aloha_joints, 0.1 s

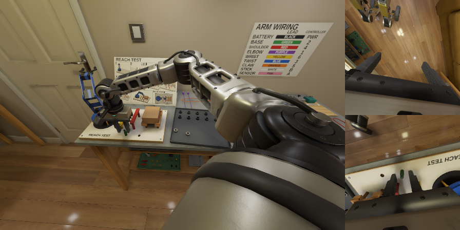R joints 94 34 -108 82 -85 75 -82, 513 -187 57, 0 0 -100, 78 63 0, 33. L joints 21 113 20 124 -46 108 -139, 236 327 343, 0 0 -100, 0 100 0, 110. Torso joints 371. Base. Head -48 40. Camera 97 -64 454, 51 -57 -64, -75 -67 0
[0.359, 1.978, 0.353, 2.158, -0.808, 1.893, -2.425, 1.00, 1.643, 0.601, -1.881, 1.435, -1.478, 1.314, -1.437, 0.30, 0.371, 0.000, 0.000, 0.000, -0.843, 0.695]

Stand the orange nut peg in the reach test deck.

[0.359, 1.978, 0.353, 2.159, -0.807, 1.893, -2.425, 1.00, 1.714, 0.622, -1.846, 1.465, -1.436, 1.395, -1.434, 0.30, 0.371, 0.000, 0.000, 0.000, -0.842, 0.694]
